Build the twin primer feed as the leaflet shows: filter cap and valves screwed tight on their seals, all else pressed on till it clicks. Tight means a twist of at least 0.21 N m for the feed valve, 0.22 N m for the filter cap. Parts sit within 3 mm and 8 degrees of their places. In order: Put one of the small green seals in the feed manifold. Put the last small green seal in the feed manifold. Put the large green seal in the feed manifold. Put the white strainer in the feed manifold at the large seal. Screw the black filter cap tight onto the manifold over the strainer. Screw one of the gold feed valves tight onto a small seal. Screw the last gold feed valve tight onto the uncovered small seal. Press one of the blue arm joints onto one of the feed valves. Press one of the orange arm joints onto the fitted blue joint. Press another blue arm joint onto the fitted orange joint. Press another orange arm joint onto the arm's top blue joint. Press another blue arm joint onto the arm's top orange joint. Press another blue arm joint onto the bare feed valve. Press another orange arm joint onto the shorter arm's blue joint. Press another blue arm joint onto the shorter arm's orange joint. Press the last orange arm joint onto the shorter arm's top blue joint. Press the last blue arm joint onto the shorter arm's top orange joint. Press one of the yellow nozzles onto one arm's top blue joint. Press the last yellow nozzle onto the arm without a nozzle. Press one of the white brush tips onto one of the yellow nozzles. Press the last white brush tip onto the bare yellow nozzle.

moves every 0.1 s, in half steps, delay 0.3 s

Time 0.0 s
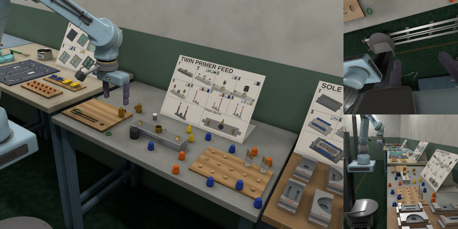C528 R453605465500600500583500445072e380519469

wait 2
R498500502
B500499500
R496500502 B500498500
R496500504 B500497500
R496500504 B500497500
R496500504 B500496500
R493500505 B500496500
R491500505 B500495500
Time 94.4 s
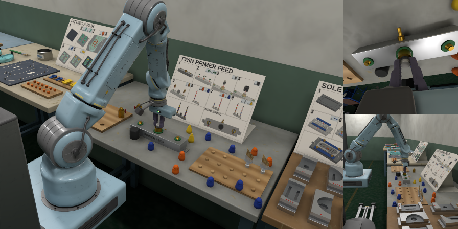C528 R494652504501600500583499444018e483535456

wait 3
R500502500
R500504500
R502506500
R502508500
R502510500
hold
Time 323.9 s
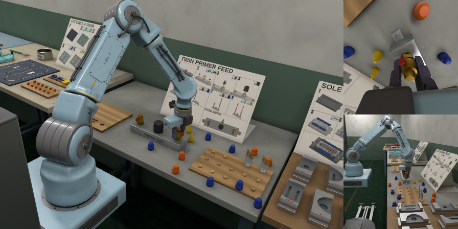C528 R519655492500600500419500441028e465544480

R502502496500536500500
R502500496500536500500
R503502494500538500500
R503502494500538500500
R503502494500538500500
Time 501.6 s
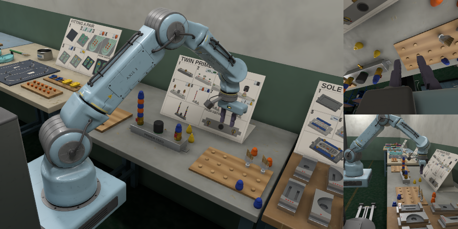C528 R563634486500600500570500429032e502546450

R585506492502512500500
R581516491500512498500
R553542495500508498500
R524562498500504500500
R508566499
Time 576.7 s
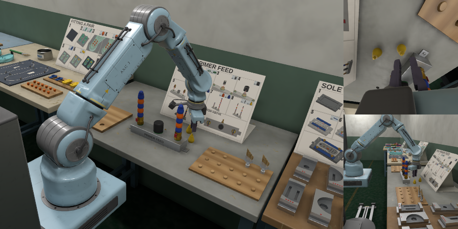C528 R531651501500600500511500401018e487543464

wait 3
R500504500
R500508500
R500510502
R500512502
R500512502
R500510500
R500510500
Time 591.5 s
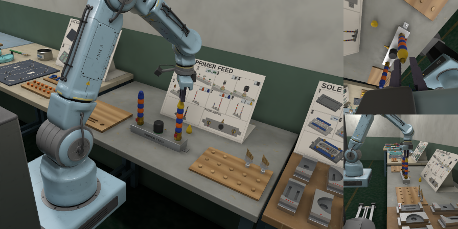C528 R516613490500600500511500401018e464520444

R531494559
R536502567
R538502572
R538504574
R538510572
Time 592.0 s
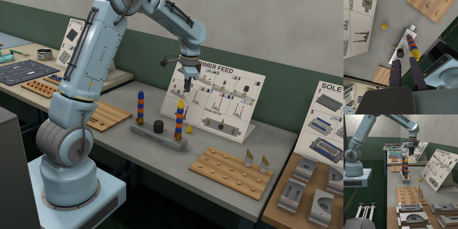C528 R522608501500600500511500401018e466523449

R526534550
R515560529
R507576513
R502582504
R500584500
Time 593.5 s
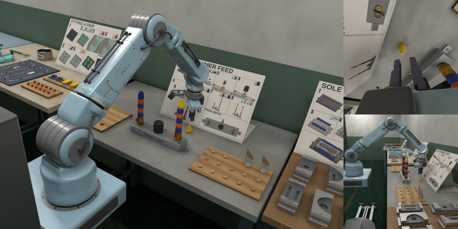C528 R531650519500600500511500401018e484549473

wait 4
R500504500
R500508500
R498512500
R498516500
R498520502
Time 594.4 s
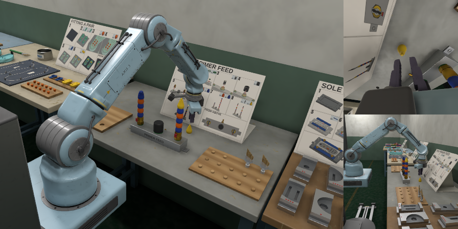C528 R531652519500600500511500401018e485550474

R498522502
R500520500
R500518500
R500514500
R500510500
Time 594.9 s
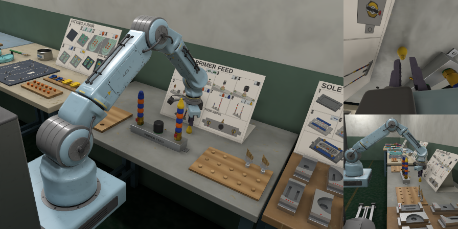C528 R530656519500600500511500401018e486553476

hold
hold
hold
R500500500500500500492
hold
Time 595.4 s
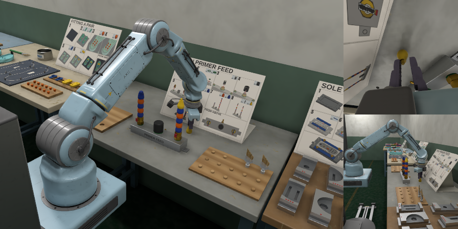C528 R530659519500600500511500401018e487554476

hold
hold
R500500500500500500490
hold
hold
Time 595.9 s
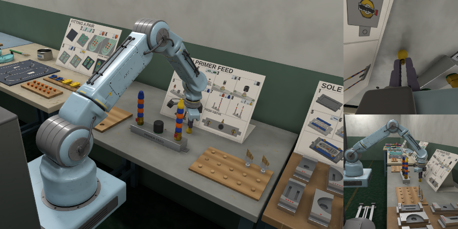C528 R530659519500600500511500401010e487554476

hold
hold
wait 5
R500488500
R500476498
R500464498
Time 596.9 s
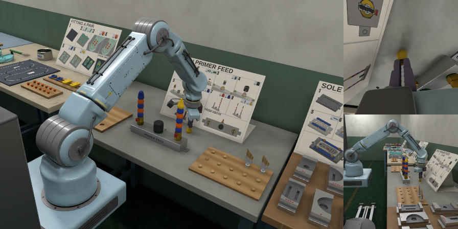C528 R530659519500600500511500401006e487554476

R500454500
R500438500
R500426500500496500500
R500420500500486500500
R500418500500476502500
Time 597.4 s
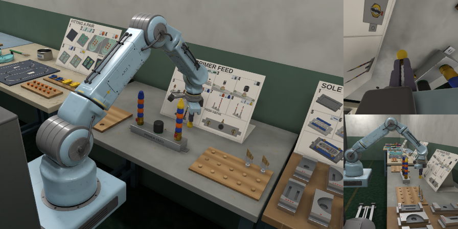C528 R530648519500600500511500401006e484548473

R502416498500472502500
R502416498500472500500
R498414500500472500500
R498414500500472500500
R492418499500472500500
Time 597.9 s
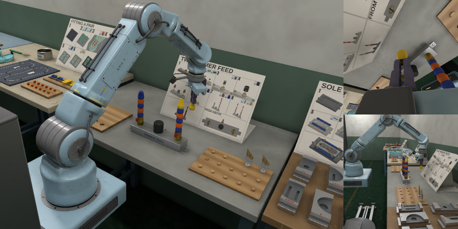C528 R531628519500600500528500404006e481541467

R480426498500472500500
R456446498500472500500
R432470496500472500500
R418488497500472500500
R414494496498472500500
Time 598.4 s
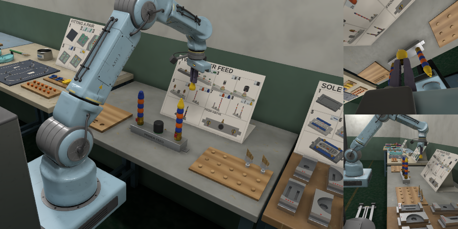C528 R527606518500600501553500415006e476533460

R412498496498472500500
R414498496500472500500
R414498496500472502500
R418496497500474502500
R420496497500482500500
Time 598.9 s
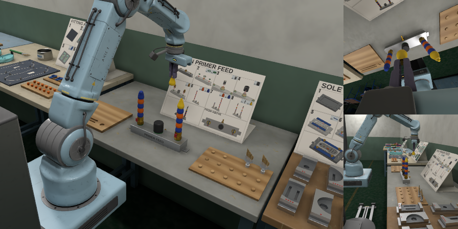C528 R502603517500600500575500434006e463523452

R422496497
R434500498
R448502499
R466508499
R482512498
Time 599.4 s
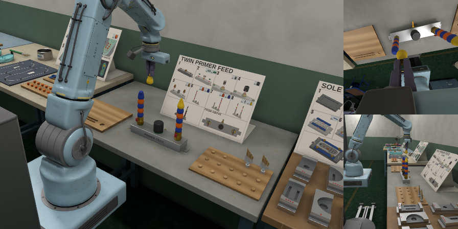C528 R483602516500600500583500445006e455519447

R494510499
R498504500
hold
hold
hold
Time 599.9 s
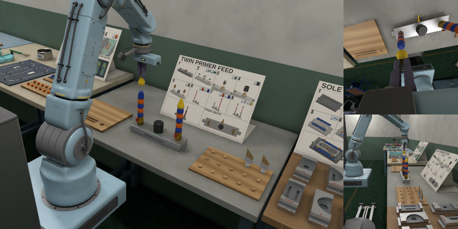C528 R477604516500600500583500445006e452518446

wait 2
R500504500
R500508500
R500512500
R500516502
R500518502
R500518500
R500518500
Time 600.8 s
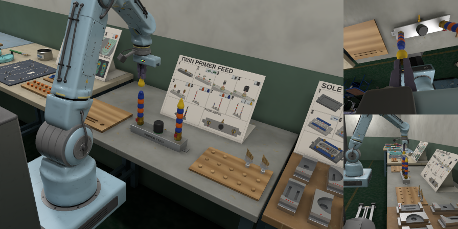C528 R476606516500600500583500444006e453519447

R500516500
R500510500
hold
hold
hold
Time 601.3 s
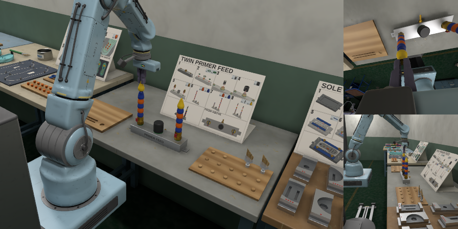C528 R476611516500600500583500445006e453519449

R500500500
R500502500
R500504500
R500504500
R500504500
R500504500
R500504500
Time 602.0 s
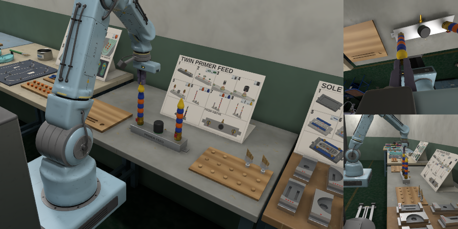C528 R476612516500600500583500444006e453520449

R500506500
R500506500
R500506500
R500508500
R500500500
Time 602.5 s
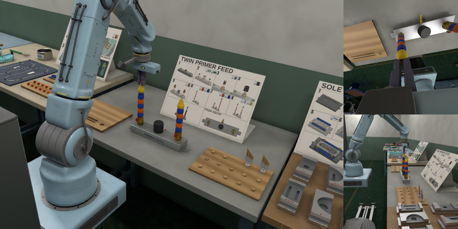C528 R476613516500600500583500444006e454520450

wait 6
R500500500
R500502500
R500504500
R500506500
R500508500
hold
R500510500
R500512500
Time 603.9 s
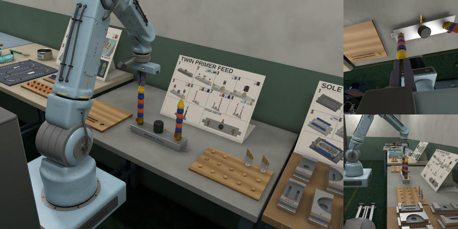C528 R476613516500600500583500445006e454520450

R500512500
R500514500
R500516500
hold
R500518498
R500518498
R500520500
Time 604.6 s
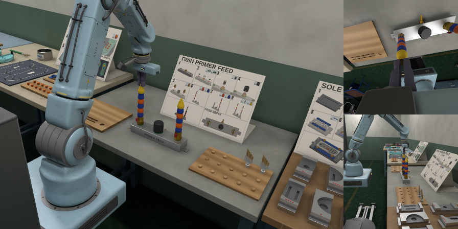C528 R476614516500600501583500445006e454520450

R498518500
hold
R500518498
R500520498
R500522500
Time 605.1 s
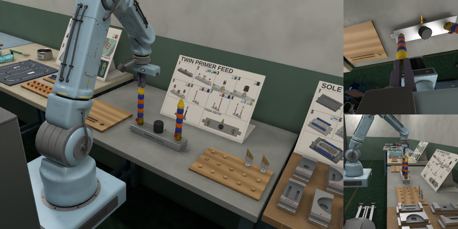C528 R476615516500600501583500445006e454520451

R500522500
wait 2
R500518498
R500514498
R500510498
R498506498
R498502498
R498498498
R500494500
R500492500
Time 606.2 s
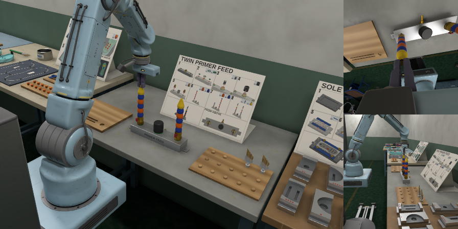C528 R476615516500600501583500445006e454520451

R500492500
hold
hold
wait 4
R500500500
hold
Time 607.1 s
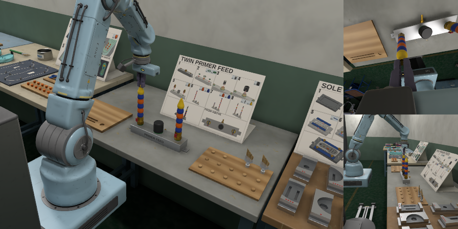C528 R476615516500600500583500444006e454520450

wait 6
R500500500500500500514
R500500500500500500512
hold
hold
hold
R498496500
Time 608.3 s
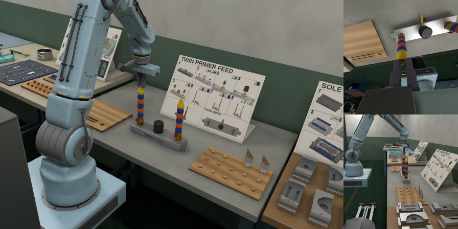C528 R476615516500600500583500444014e454520451

R496494500
hold
R500498500
hold
hold
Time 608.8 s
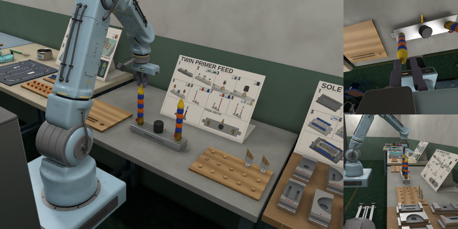C528 R476614516500600500583500444018e454520450

R500490500
R502476500
R509466495
R521464488
R542476476500496500500
R562490463500490500500
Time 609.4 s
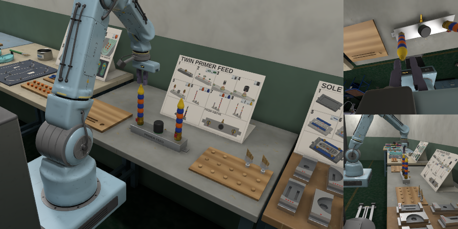C528 R476610516500600500583500445018e453519449

R572498456500480500500
R574500456500470500500
R574502454500466500500
R576500455500466500500
R577500453500466500500
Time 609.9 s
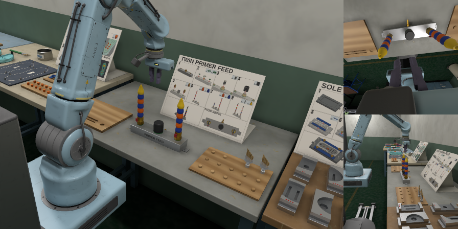C528 R493606506500600500590500457018e457518443

R574500454500464500504
R574500454500464498500
R576500455500466498500
R576500455500466500497
R576502455500464500500
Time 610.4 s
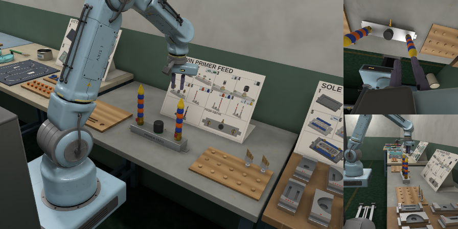C528 R511606495499600500599501486022e464519439

R576508455500464500500
R576514457500466500500
R576524457500466498500
R572530456500464498500
R570534458500464500500
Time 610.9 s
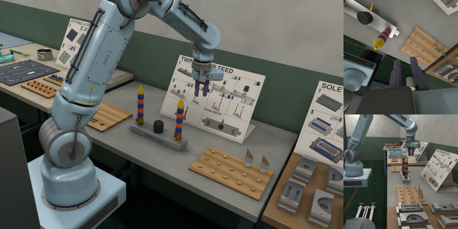C528 R535608482499600500597501522019e477523436

R572534458500466500504
R572534458500466500500
R570532456500464500500
R570532456500464498500
R572532458500466498500
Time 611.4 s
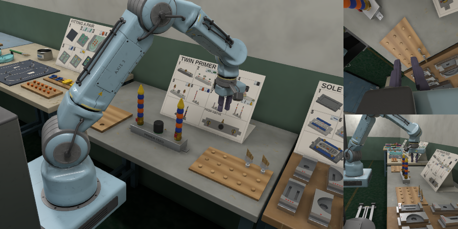C528 R553616471499600500586500550023e489528433

R574532458500466500500
R574534458500466500500
R572534458500472500503
R572534460500482500500
R568536462500492500500
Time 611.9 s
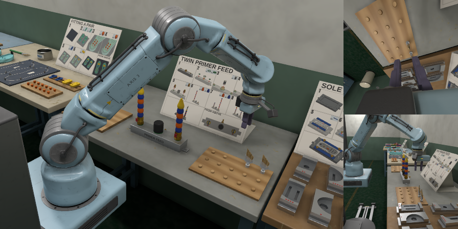C528 R573624460500600500565500576023e504539428

R559538465500498498495
R540544477
R521546488
R506540497
R500528500
